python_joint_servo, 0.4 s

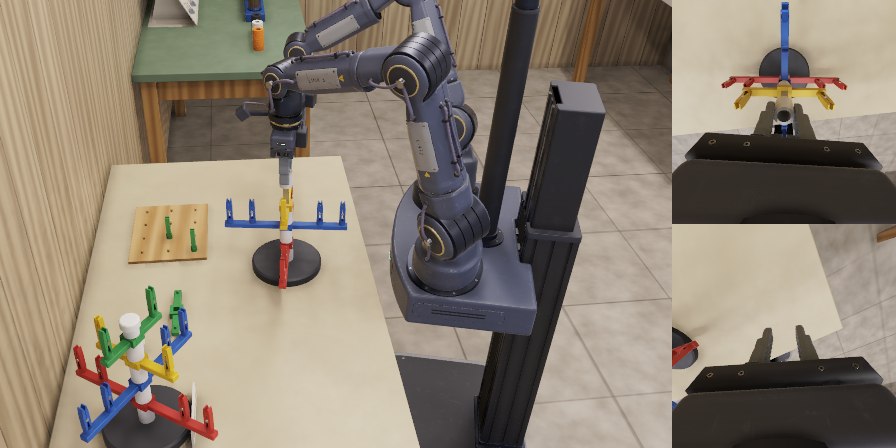R joints 8 23 0 99 -23 58 13, 455 -306 152, 0 0 -100, -16 -99 0, 33. L joints -43 24 -18 96 -12 69 33, 416 69 248, 1 0 -100, 5 -100 0, 26. Torso joints 506. Base. Camera 164 1361 1071, 9 -81 -59, -99 -13 3
right.servo_j([0.146, 0.398, 0.000, 1.725, -0.410, 1.004, 0.231])
right.gripper.move(0.033)
left.servo_j([-0.751, 0.420, -0.316, 1.684, -0.205, 1.212, 0.584])
left.gripper.move(0.026)
torso.move(0.506)
base.move(0.000, 0.000, 0.000)

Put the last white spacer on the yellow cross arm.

left.servo_j([-0.743, 0.434, -0.316, 1.704, -0.206, 1.179, 0.582])
left.gripper.move(0.000)
